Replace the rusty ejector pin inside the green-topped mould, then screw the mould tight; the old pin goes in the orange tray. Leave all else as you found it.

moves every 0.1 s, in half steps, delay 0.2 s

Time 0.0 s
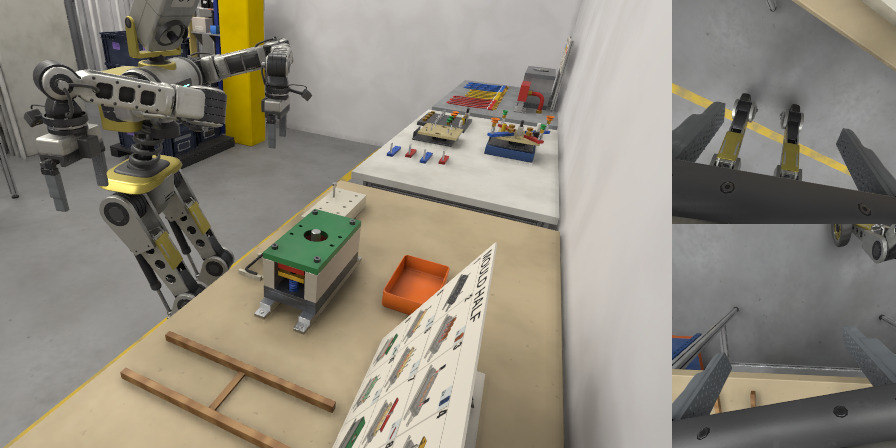C529 R381599439500600500514500599110e430564489 L461606565500600500486500401110e453552637

hold
R500494500 L500494500
R500480500e500482500 L500480500e500482500
R500466500e500466500 L500466500e500464500
R500462500e500458500 L500462500e500458500
R500470500e500466500 L500470500e500468500
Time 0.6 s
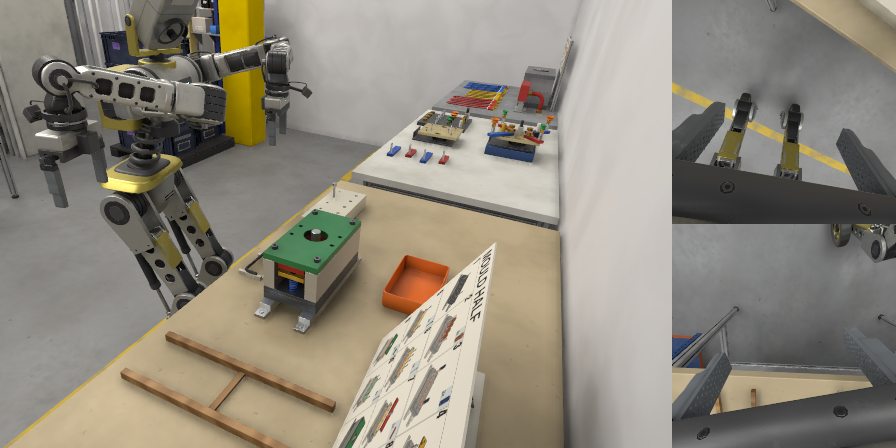C529 R382596439500600500514500599110e430562489 L461603565500600500486500401110e453550637

R500482500 L500484500e500480500
Le501496502
R500500500
hold
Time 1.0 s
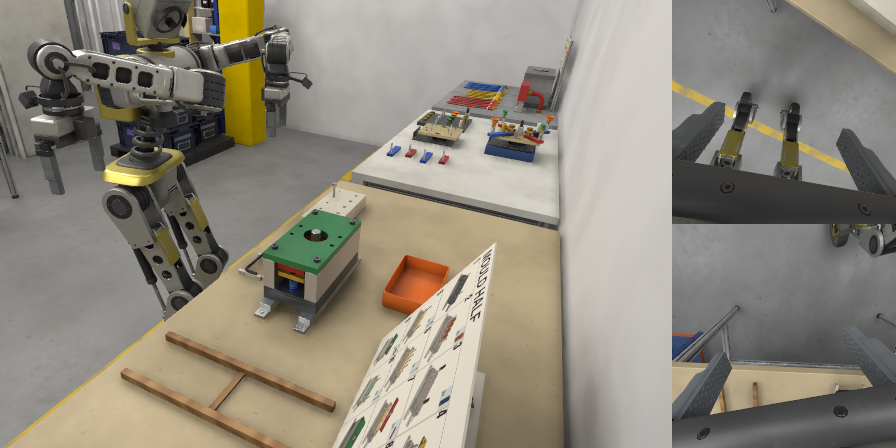C529 R381591439500600500514500599110e430555489 L461598565500600500486500401110e453543637

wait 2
B500500497
B501500491
B502500483
B503500475
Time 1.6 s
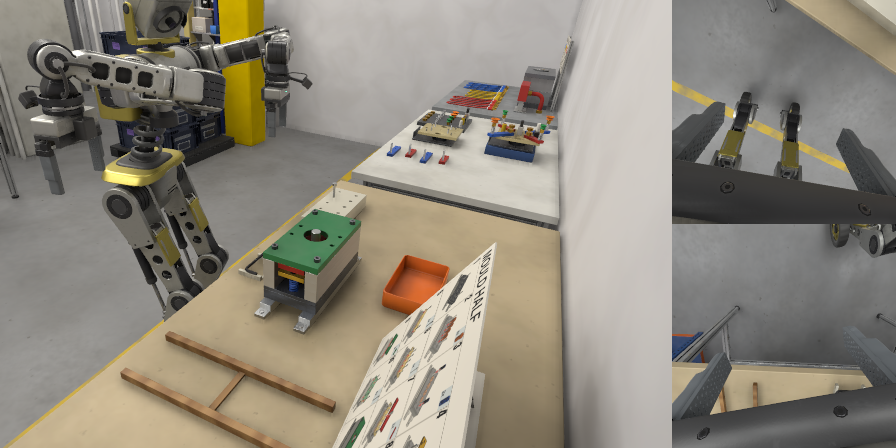C529 R381591439500600500515500599110e430555489 L461598565500600500486500401110e454543636

L499500498 B503500467
R497500499 B503500460
B504500454
B505500448
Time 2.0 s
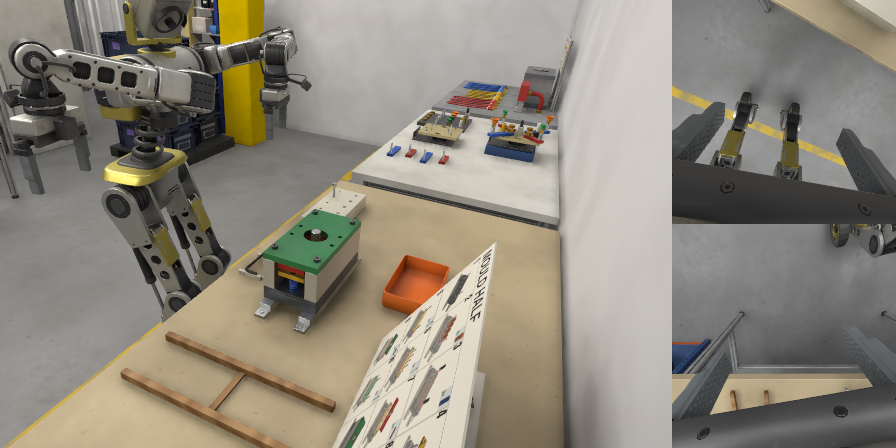C529 R372591438500600500521500598110e424555484 L460598557500600500479500402110e458543630

R500500500 B506499441
B507499436
L499500498 B507500431
B507500427
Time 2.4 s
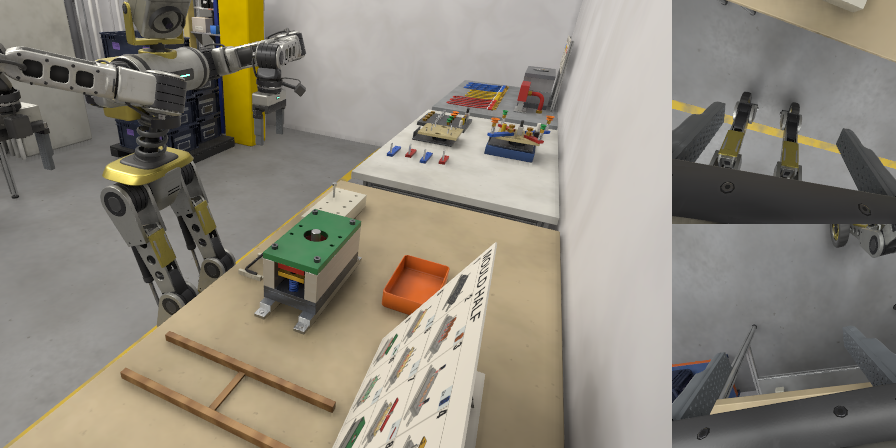C529 R351591438500600500536500593110e410555475 L457598542500600500464500407110e466543614

R498500501 B507499423
L499500498 B507499420
B508500418
B508500417
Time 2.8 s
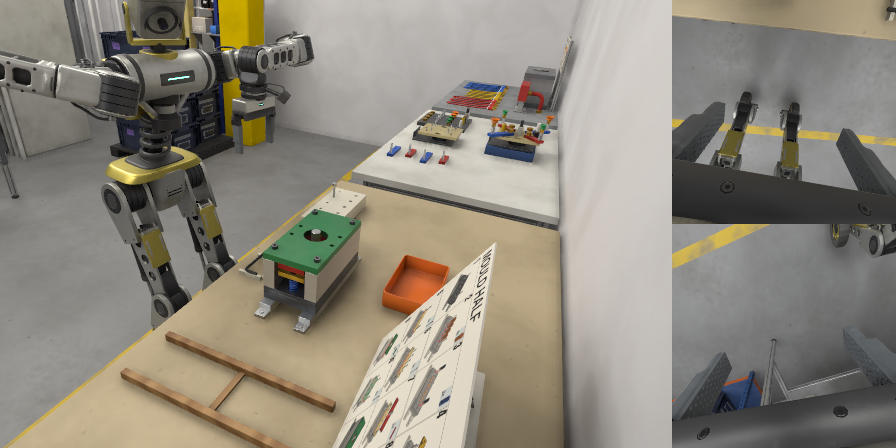C529 R323591443500600500556500583110e389555466 L449598521500600500445500417110e474543589

B508499416
B508499416
B508499416
B508500418
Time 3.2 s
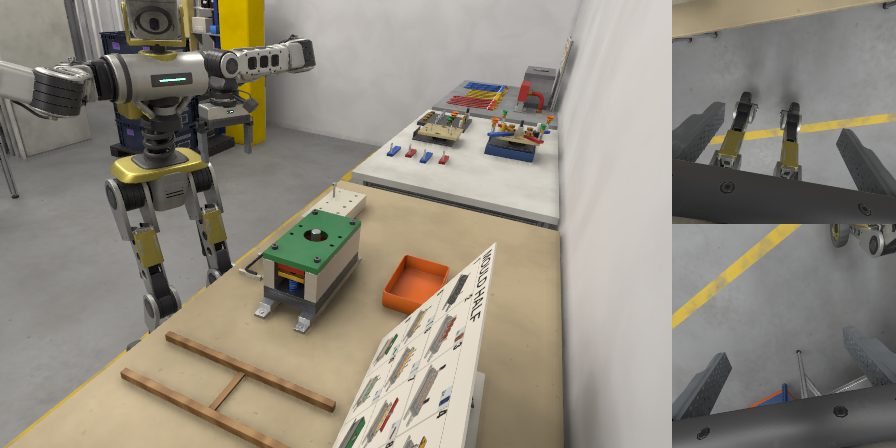C529 R293591456500600500574500567110e362555462 L435598500500600500426500433110e475543560

B508500420
B507500423
B507499427
B507499431
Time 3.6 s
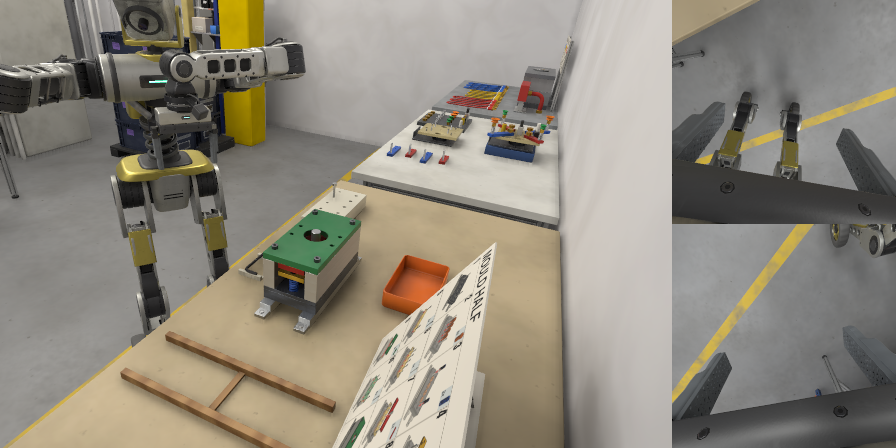C529 R267591475500600500589500546110e336555464 L416598484500600500412500453110e470543532

B506499436
R502500499 B505500441
L501498502 B505500447
B505500454
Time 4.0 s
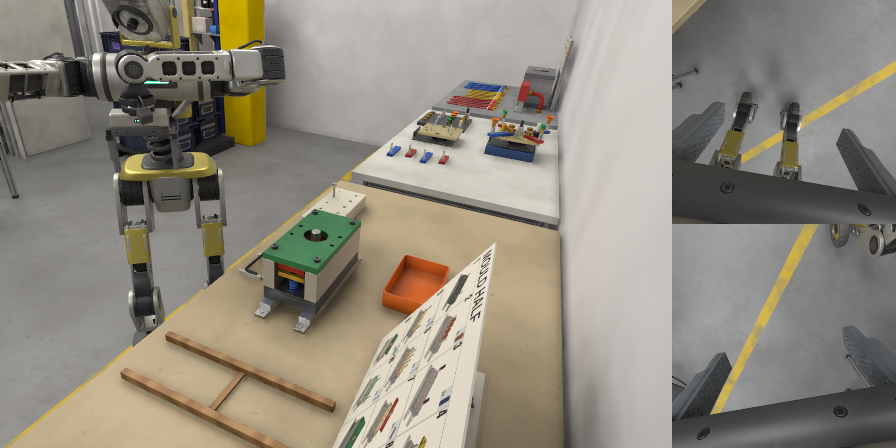C529 R250591496500600500596500527110e314555471 L397598474500600500404500473110e459543510

B504500461
B503500467
R502500499 B502500474
B502500483
